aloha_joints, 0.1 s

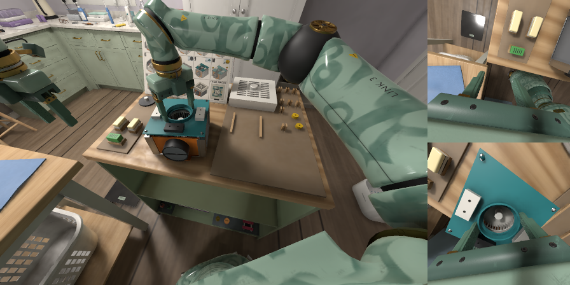R joints 113 9 -92 71 -118 115 -1, 569 -23 980, 0 0 -100, 43 -90 0, 85. L joints 127 42 -108 81 144 -112 45, 578 282 1014, 0 0 -100, -47 -88 0, 60. Torso joints 233. Base. Head -17 50. Camera 187 -22 1262, 61 -19 -77, -29 -96 0
[2.217, 0.739, -1.880, 1.420, 2.517, -1.952, 0.787, 0.55, 1.975, 0.158, -1.600, 1.234, -2.066, 2.000, -0.024, 0.78, 0.233, 0.000, 0.000, 0.000, -0.296, 0.874]

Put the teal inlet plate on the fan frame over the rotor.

[2.217, 0.740, -1.880, 1.421, 2.517, -1.952, 0.787, 0.55, 1.967, 0.158, -1.600, 1.237, -2.069, 1.994, -0.019, 0.70, 0.233, 0.000, 0.000, 0.000, -0.295, 0.874]
